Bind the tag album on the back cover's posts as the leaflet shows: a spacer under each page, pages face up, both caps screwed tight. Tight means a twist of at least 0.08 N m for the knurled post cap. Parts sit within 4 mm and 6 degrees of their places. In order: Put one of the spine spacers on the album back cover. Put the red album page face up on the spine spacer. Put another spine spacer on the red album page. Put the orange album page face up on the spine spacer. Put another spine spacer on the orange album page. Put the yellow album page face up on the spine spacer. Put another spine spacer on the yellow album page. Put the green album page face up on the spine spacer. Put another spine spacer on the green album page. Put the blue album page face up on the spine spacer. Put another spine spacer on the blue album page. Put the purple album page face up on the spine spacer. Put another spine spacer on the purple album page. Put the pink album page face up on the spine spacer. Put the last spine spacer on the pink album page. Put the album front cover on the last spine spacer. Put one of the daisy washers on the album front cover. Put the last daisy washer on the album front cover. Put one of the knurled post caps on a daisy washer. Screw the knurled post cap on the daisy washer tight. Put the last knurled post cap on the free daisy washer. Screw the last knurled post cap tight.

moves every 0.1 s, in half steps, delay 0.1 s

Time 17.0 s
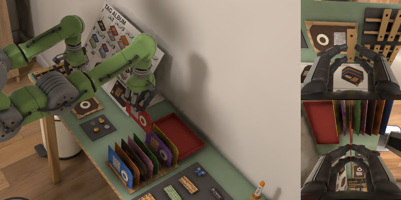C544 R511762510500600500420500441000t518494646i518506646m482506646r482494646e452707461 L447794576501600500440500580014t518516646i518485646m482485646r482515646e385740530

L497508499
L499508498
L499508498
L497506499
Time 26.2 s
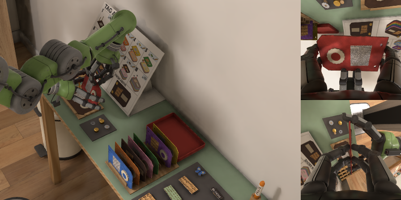C544 R471763540463591483417459463002t518491646i518509646m482509646r482491646e452698487 L469775539584540538459501591126t518583641i518418642m482418642r482584640e340744513

hold
hold
R499496498 Li500508504m500506503r500489505
R504486499
R510476499
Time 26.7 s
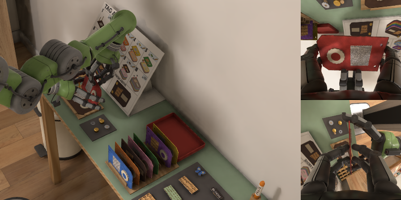C544 R471763541463591483417459463004t518490646i518510647m482510646r482490646e452698487 L469775539584540538459501591126t518583641i518418642m482418641r482584641e340744513

R518474484501498497500i500501500m500501500
R525482461505496494500t500499500r500499500 L497500499
R532498435505494490500i500502500m500502500 L495502504497498505500
R534510416507494487500t500498500r500498500 L492502507493498513500
